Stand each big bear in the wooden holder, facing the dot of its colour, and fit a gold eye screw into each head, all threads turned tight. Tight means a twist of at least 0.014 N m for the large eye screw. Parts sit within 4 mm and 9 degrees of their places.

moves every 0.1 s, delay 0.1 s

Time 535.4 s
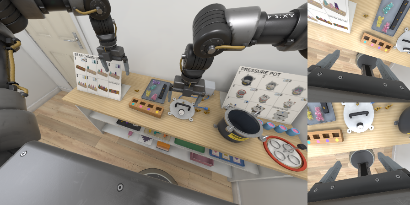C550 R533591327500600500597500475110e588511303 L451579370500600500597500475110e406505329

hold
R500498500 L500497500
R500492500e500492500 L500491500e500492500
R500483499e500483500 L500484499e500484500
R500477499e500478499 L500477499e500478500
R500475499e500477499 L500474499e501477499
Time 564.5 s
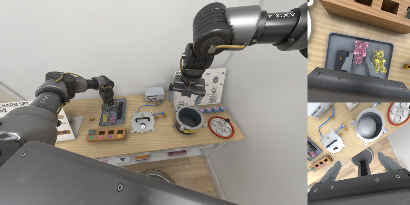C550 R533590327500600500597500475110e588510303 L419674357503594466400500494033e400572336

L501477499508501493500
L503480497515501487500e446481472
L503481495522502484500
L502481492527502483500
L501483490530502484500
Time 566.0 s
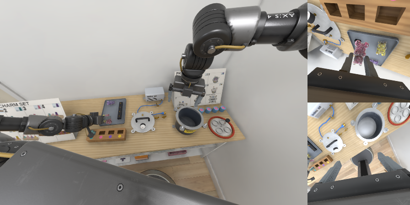C550 R533590327500600500597500475110e588511303 L419651345535569563406527523033e350561285

L496492482516494502500
L494493477516492504500
L491495474516491505500
L492499477513491505500e511551487
L494502484508492504500e505540472
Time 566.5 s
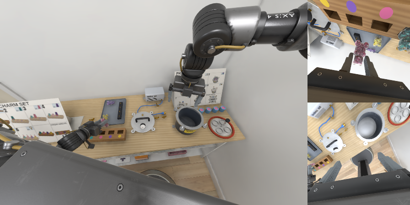C550 R533591327500600500597500475110e588511303 L417647335523549584403516518033e353577285

L496503488505494503500e501529465
L496502489505495503500e500523464
L496502489505495503500e502522464
L496503489505495503500e505522463
L495506488505493504500e509528458
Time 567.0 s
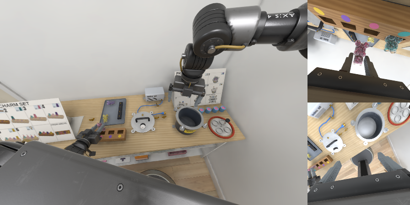C550 R533590327500600500597500475110e588511303 L414648328510541591401508508033e355593268

L494507488505491505500e514530456
L495506490504492505500e515524464
L497505494502495503500e511516477
L499503498501498501500e506508489
Le502503497
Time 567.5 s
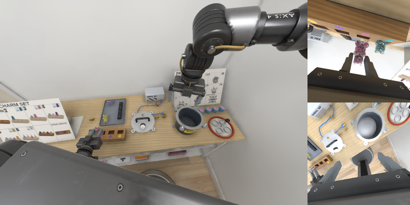C550 R533590327500600500597500475110e588511303 L411651322496534594400500495033e360605249

hold
L500500500500500500500
hold
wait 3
L500501502
L500501504e502502497
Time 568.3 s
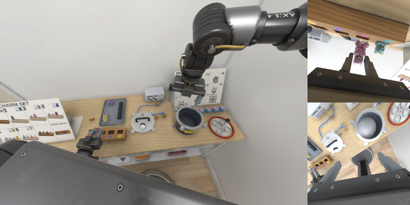C550 R533590327500600500597500475110e588510303 L411651322495534594400500495033e361605248

L501501504e502502494
L501502504e502502495
L500502504e502501497
L500502504e502501496
L500502502e502501495
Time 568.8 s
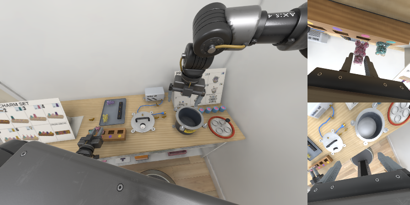C550 R533590327500600500597500475110e588510303 L411652325495534594400500495033e361606247

L499503500e502502494
L499503500e502501494
L500503500e502502494
L500503500e503502493
L500504499e503502493
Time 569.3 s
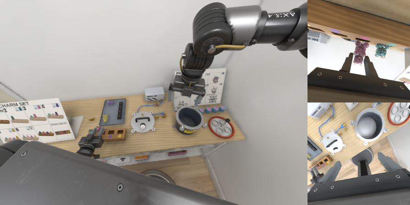C550 R533590327500600500597500475110e588510303 L411653325495534594400500495033e362607244

L500504500e503502493
L500504500e503502493
L500504499e503502493
L500505499e504502494
L500504500
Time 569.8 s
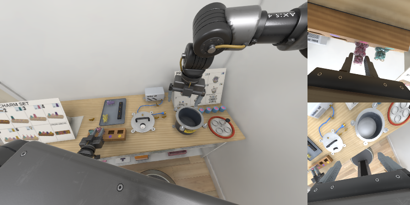C550 R533590327500600500597500475110e588510303 L411656325495534594400500495033e364608240

L501503500
L500503500
L500503500
L500504500
L500505500
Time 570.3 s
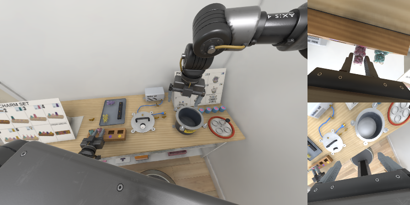C550 R533590327500600500597500475110e588511303 L411658325495534594400500495033e364609239

L500505500
L500504499
L500504499
L500505499
L500505500
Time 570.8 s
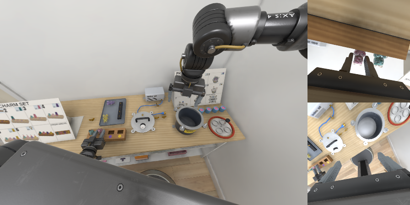C550 R533590327500600500597500475110e588511303 L411661325495534594400500495033e365610239

L500505500
L500505500
L500507500
L500500500
hold
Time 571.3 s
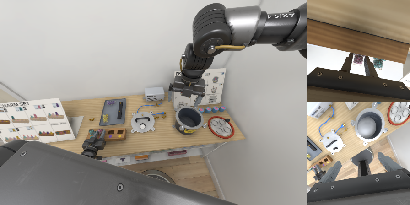C549 R533590328499600500597501475110e588511303 L410662326495532594400500495033e366611239

hold
hold
hold
hold
L500500500500500500515
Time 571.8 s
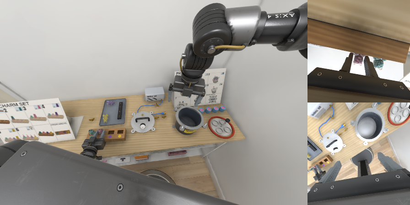C550 R533590327500600500597500475110e588511303 L411662325495534594400500495033e366610239

L500500500500500500511
hold
hold
hold
hold
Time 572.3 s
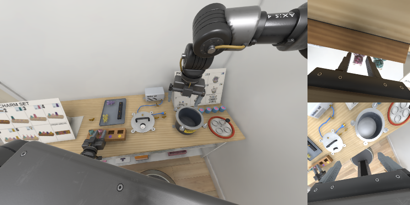C550 R533590327500600500597500475110e588511303 L411662325495534594400500495044e366610239

hold
hold
L501492500
L501484501
L500478503499498499500
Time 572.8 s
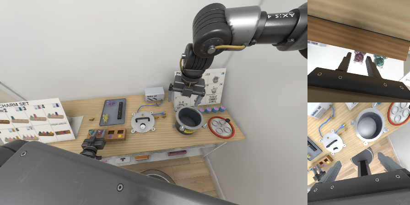C550 R533590327500600500597500475110e588511303 L411660325495534594400500495044e366610238

L498475508498496497500
L496477520495492493500
L494482531492487490500e509514513
L494488541490484489500e517523521
L494495547489483488500e521525537
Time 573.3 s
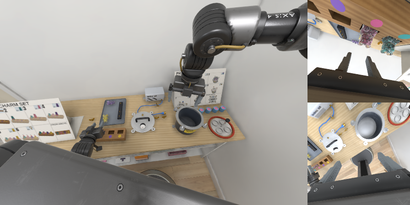C550 R533590327500600500597500475110e588510303 L409649335486544589403510479044e365610243

L495503554488481486500e523524552
L495509558486478484500e524519559
L496513558486475484500e537524552
L496515556486473484500e555530549
L499517552485470484500e560521560
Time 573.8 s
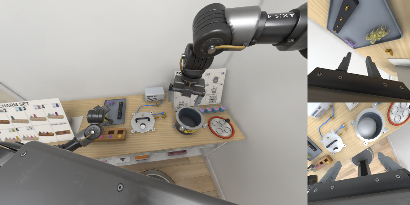C550 R533591327500600500597500475110e588511303 L406653366469568566425525439044e380623268

L501517549485470485500e555504570
L502515544486471488500e549491569
L503514538487472490500
L503511529488474492500
L503510521489477494500
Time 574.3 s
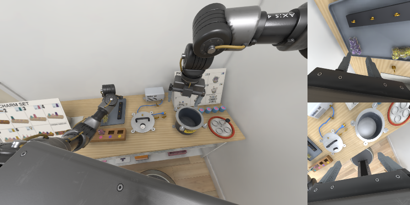C550 R533591327500600500597500475110e588510302 L407661390462589526475517405044e409625302

L503509514491480495500
L503507510493483497500
L501506506494488498500
L500505503496491499500
L501504501497493499500
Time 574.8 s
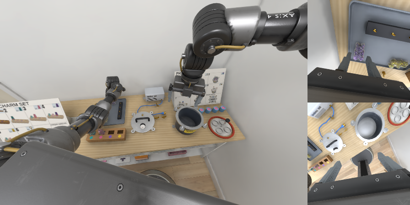C550 R533591327500600500597500475110e588511303 L408665396465594500507502400044e425612322

L501503500498495500500
L501501500499498500500
L501500500
hold
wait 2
L500501500500499500500
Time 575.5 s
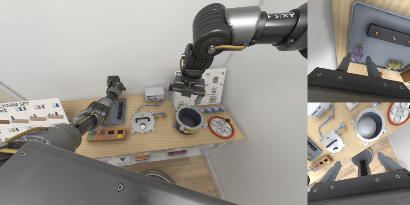C550 R533590327500600500597500475110e588511303 L409666397465594495513500401044e429609326

L500502500500498500500
L500503500501497500500
L499504500501497500500
L499504500500497500500
L499503500500497499500
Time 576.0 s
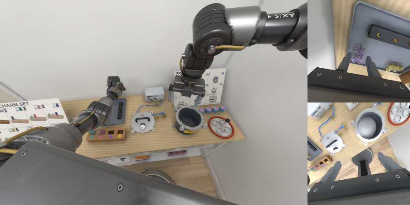C550 R533590327500600500597500475110e588511303 L409668397466594495517501401044e430608326

L500504500
L500504501500499500500
L500504500
L501504500
L500506500
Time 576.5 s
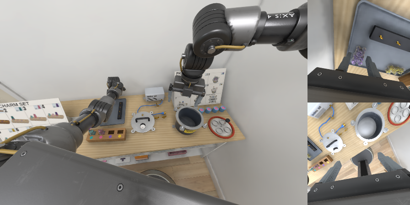C550 R533590327500600500597500475110e588511303 L408670397466594493520500402044e431607328

L500505500
L500505499
L500505499
L500505500
L500505500
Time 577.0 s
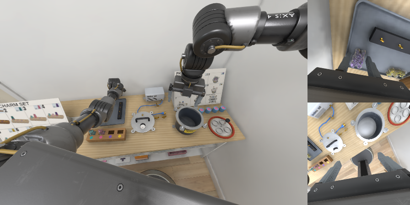C550 R533590327500600500597500475110e588511303 L408673397466594493520500402044e432607328

L500505500
L500505500
L500500500
hold
hold
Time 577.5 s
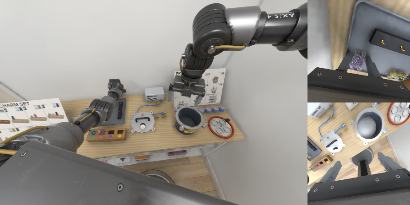C550 R533590327500600500597500475110e588511303 L408674397466594493520500402044e433606329

hold
hold
hold
L500500500500500500460
L500500500500500500460
